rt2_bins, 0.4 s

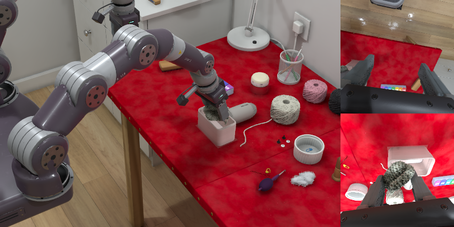R 643 -53 884, 35 5 -94, -15 99 0, 53. L 464 183 1043, 0 0 -100, 0 100 0, 94. Camera -157 -1131 1958, 39 67 -63, 86 -51 -1

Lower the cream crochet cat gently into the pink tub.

0 132 154 128 127 130 104 115 128 128 128 128 128 128 0
